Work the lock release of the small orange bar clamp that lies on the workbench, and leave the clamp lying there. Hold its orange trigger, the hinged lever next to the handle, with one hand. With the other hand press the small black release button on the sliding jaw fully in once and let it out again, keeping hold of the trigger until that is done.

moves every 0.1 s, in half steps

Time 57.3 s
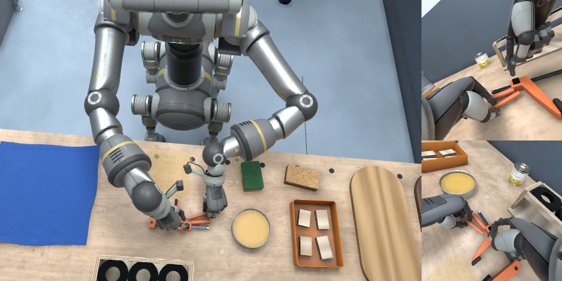C566 R492752305512586549537542417000t527565579i524592602m504534553r492531550l481532546e437713369 L514764306481595476470518594000t513469605i513452605m505463559r492466553l482467548e585721379

Lr500500498
R500506500
R500514500502498501500 Lm500500497r500500498l500500498
R500520500
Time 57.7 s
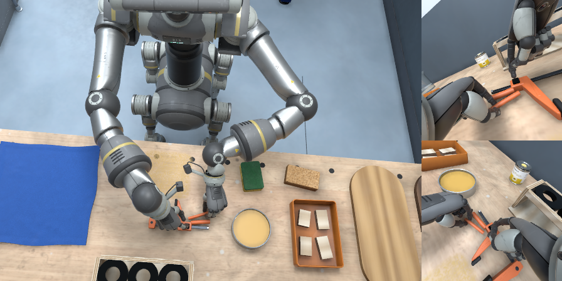C566 R492754305511586550538543418000t527565579i524592602m504534553r492531550l481532546e438713369 L514764306481595476470518594000t513469605i513452605m505463556r492466551l482467546e585721379

R501518498
R498514499
R500514500i499500500 Lr500499499l500499499
R500516500
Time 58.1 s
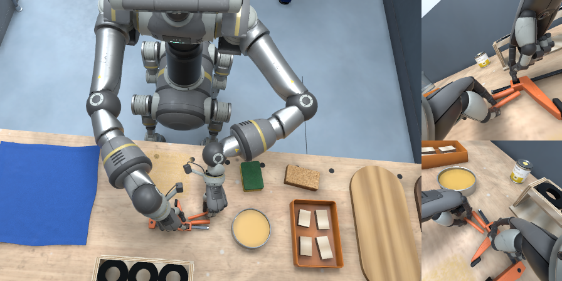C566 R492756304512586549538542418000t527565579i525590602m504534553r492531550l481532546e438714370 L514764306481595476470518594000t513469605i513452605m505463555r492466549l482466544e585721379

R500516500i498500501
R499518502501500503500
Lr500499499
Ri498504499
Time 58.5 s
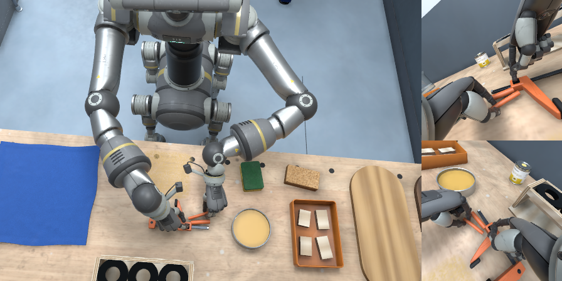C566 R492756304512587548538540417000t527565579i525589603m504534553r492531550l481532546e437715370 L514764306481595476470518594000t513469604i513451605m505463555r492465549l482466544e585721379

hold
Ri497504499
R499512502i497505498
R499506502
